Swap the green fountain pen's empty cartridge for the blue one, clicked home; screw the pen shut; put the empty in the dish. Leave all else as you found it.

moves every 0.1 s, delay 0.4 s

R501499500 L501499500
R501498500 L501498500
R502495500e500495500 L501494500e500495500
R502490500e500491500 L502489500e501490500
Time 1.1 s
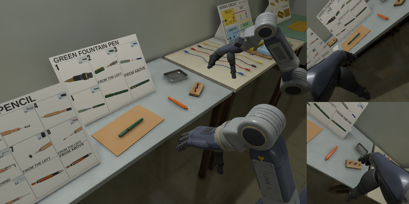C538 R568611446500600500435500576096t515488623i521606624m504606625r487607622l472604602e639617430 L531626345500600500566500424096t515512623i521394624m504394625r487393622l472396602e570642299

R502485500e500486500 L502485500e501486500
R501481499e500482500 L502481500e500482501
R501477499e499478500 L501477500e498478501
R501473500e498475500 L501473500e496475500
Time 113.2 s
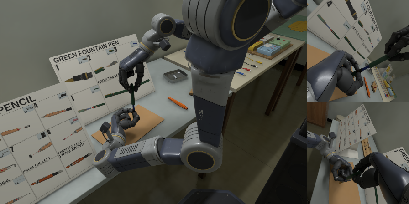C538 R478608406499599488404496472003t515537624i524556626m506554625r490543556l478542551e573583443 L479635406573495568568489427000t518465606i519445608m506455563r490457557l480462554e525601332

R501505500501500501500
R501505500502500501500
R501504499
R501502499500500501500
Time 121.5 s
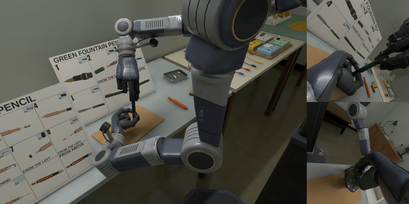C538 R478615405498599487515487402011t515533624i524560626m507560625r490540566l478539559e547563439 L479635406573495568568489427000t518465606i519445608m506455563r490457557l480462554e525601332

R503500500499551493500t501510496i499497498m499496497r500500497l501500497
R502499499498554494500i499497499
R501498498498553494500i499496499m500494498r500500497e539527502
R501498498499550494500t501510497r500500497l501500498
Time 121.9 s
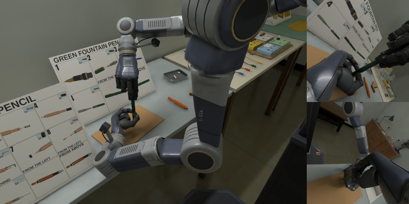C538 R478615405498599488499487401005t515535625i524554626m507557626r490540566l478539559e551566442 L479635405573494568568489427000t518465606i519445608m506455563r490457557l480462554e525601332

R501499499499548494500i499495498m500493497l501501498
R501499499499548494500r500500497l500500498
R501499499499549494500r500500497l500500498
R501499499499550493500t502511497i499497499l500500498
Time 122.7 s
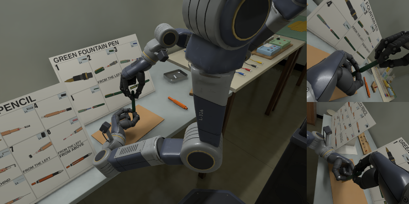C538 R478615405498599487400497496003t515537624i524553625m507557625r490540560l479540554e576587439 L479635406573495568568489427000t518465606i519445608m506455563r490457557l480462554e525601332

R501499500500556492500
R502499499499556491500r500501499l500501499
R502499498499549492500
R503499498500527495500
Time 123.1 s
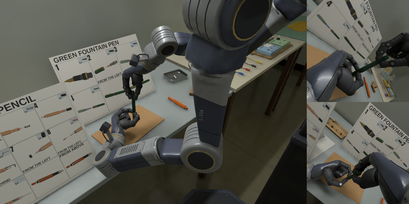C538 R478615405498599486427508568003t515537624i524554625m507557625r490540557l479540552e566586429 L479635406573495568568489427000t518465606i519445608m506455563r490457557l480462554e525601332

R503499499500508498500t500511496r499502499
R503499500500501500500t500508497i499497499m499495498
Rt500507497i499498499
Rt500507498
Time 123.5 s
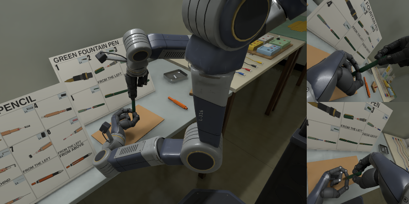C538 R478615406498599487500513599003t516537624i524554625m507557625r490541556l478541551e549578416 L479635405573495568568489427000t518465606i519445608m506455563r490457557l480462554e525601332

Rt500505499i500498500m500497499
R501500499500499500500t500501500i500499500m500499500
R501500500500492501500t500499500i500501500m500501500
R501500501500472504500t500498500i500503500m500503500e517512520
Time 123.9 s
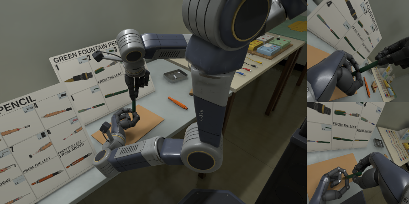C538 R478615405498599487507513599004t515537624i524554625m506557625r490543556l478542551e548577415 L479635406573495568568489427000t518465606i519445608m506455563r490457557l480462554e525601332

R502500501501454506500t500497500i500504500m500504500
R503500500501446507500
R502499500501445508500m500501500e540519530
R502499500500445508500t500500499
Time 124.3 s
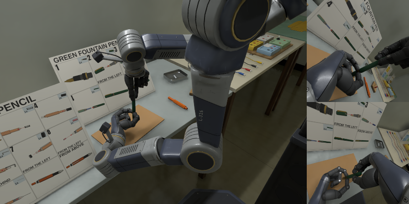C538 R478615405498599487497513599006t515535625i524555625m506558625r490543556l478542551e551579418 L479635405573495568568489427000t518465606i519445608m506455563r490457557l480462554e525601332

R501499500500445508500i500502500r500499501l500499501
R501499500501446508500r500499502e528503523
R501499500501448508500t500500501
R501499501500450507500r500499506l501499505
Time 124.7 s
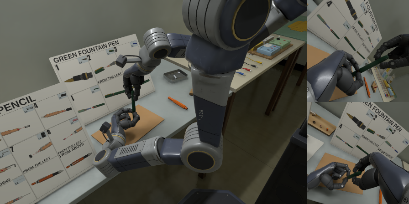C538 R478615406498599487433509574012t515533625i524558625m506561625r490543556l478542551e564586428 L479635406573495568568489427000t518465606i519445608m506455563r490457557l480462554e525601332

R500499501500451507500l501499504
R500499501500452506500
R500499502500453506500r500499503l500500502
R500499501500451507500r500500502l500500503
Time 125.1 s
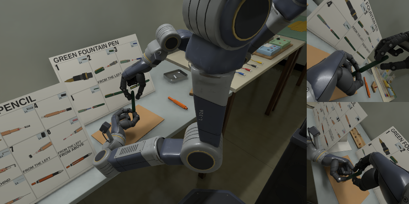C538 R478615405498599487400497492013t515533624i524560625m506561625r490542558l478541552e576586441 L479635406573495568568489427000t518465606i519445608m506455563r490457557l480462554e525601332

R500499501500449507500r500500502l500500502
R500498500500448507500r500500502l500500502
R500498500501449507500l501500501
R500498499501456506500l501500501
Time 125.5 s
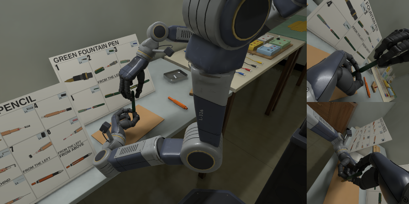C538 R478616405499599488425491435012t515533625i524560625m506561625r490541563l478540556e571580446 L479635406573495568568489427000t518465606i519445608m506455563r490457557l480462554e525601332

R501498499500475504500
R502498499l500500501
R503499501500499500500
hold
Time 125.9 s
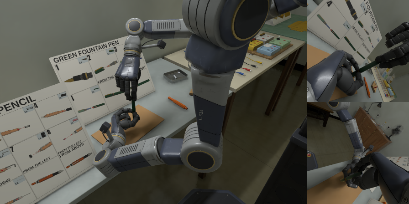C538 R478616406498599487492487401012t515533625i524560625m506561625r490540565l478540559e553567443 L479635406573495568568489427000t518465606i519445608m506455563r490457557l480462554e525601332

R501500500
hold
Rt500506500i500495500m501495500
hold
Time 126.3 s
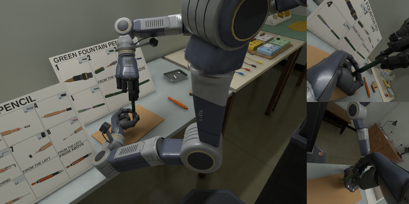C538 R478615405498599486515487402012t515533625i524560625m506561625r490540566l478539559e547562439 L479635406573495568568489427000t518465606i519445608m506455563r490457557l480462554e525601332

R502499500500501500500t500507500i500494500m500495500
Rt500501499i499494500m500499500
R502500500500507499500t500505499i499498500m500498499
R502501500500526497500t501510497i499498499m500496498r500500499l501500499e525519517
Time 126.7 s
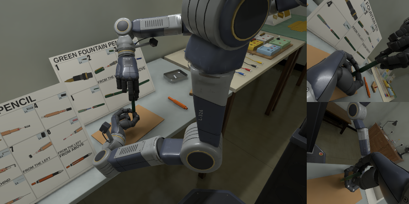C538 R478615405498599487515487402008t515535625i524558626m506559626r490540566l478539560e547562439 L479635405573495568568489427000t518465606i519445608m506455563r490457557l480462554e525601332

R502500500500543495500t501514496i499498498m499495497r500500497l501500497
R503499500499550494500i499496498m499494497
R503499499498552493500t502513496i499495498m499493497r500500497
R502499498498551493500t502514496i499494498m500492497r500500497l500500498e537531494
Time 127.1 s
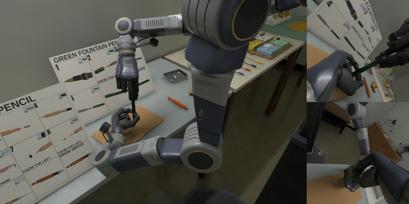C538 R478615405498599487510487401006t515535625i524554626m507558626r490540566l478539560e548563440 L479635405573495568568489427000t518465606i519445608m506455563r490457557l480462554e525601332

R501500498499549494500l500500498
R501499499499548494500r500500497l500500498
R501499499499548494500r500501497l501501498
R501500499499548494500
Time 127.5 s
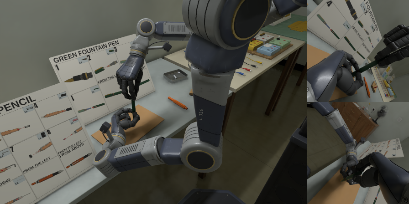C538 R478615406498599487443489419003t515538625i524555626m506558626r490540563l479540557e567577447 L479635406573495568568489427000t518465606i519445608m506455563r490457557l480462554e525601332

R501500499499550493500t501513495r500501497l500501498
R501500499500552492500
R501500499500554492500
R500500499500555492500r500501499l500501498
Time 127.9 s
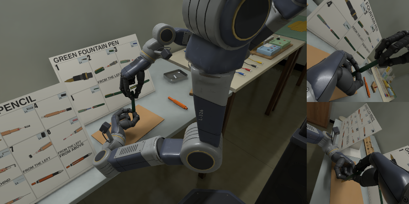C538 R478615405498599486403495478003t515539625i524555626m506558626r490540560l479540554e576586440 L479635405573495568568489427000t518465606i519445608m506455563r490457557l480462554e525601332

R500500499500556492500
R501500499500556492500e456478473
R502500499499555491500r499501499
R502499499499548492500
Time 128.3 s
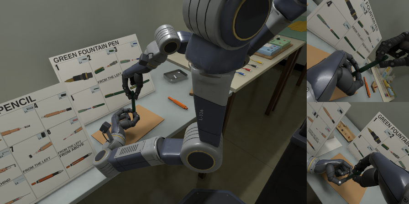C538 R478615406498599486415505552003t515538625i524555626m506558626r490541557l478541552e570588431 L479635406573495568568489427000t518465606i519445608m506455563r490457557l480462554e525601332

R502499498500528495500
hold
R503499499t500510497i498496498m500493497r500501500
Rt500509497
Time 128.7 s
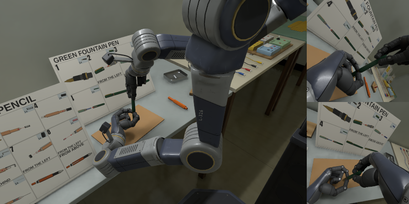C538 R478615406497599486482513598003t515538625i524555626m506558626r490542556l478542551e553580419 L479635405573495568568489427000t518465606i519445608m506455563r490457557l480462554e525601332

Rt500506498i499497499m500496498
R501500500t500502500i500499500m500499500r500499500
R501500500500492501500t500499500i501501500m500501500
R501500500500472504500t500498500i500502500m500503500
